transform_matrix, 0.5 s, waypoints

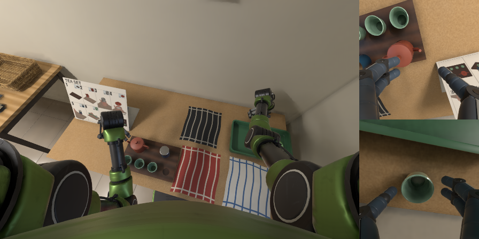R 610 -527 807, 0 0 -100, -4 100 0, 77, tips 0 -48 145, 12 46 147, -12 46 147. L 394 326 952, 0 -1 -100, 55 84 -1, 66, tips 0 42 145, 12 -41 147, -12 -41 147. Base. Camera 99 1 1655, 48 1 -88, 2 -100 0
right matrix: -0.999 -0.035 -0.001 0.610 -0.035 0.999 0.003 -0.527 0.001 0.003 -1.000 0.807; gripper: 0.077; thumb: 0.000 -0.048 0.145; index: 0.012 0.046 0.147; middle: -0.012 0.046 0.147
left matrix: -0.836 0.548 0.001 0.394 0.548 0.836 -0.007 0.326 -0.005 -0.006 -1.000 0.952; gripper: 0.066; thumb: 0.000 0.042 0.145; index: 0.012 -0.041 0.147; middle: -0.012 -0.041 0.147
base: 0.000 0.000 0.000

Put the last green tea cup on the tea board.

right matrix: -0.999 -0.036 0.002 0.610 -0.036 0.999 0.001 -0.527 -0.002 0.001 -1.000 0.799; gripper: 0.074; thumb: 0.000 -0.045 0.145; index: 0.012 0.043 0.147; middle: -0.012 0.043 0.147
left matrix: -0.845 0.534 0.002 0.395 0.534 0.845 0.000 0.336 -0.002 0.002 -1.000 0.952; middle: -0.012 -0.040 0.147
base: 0.000 -0.001 0.001
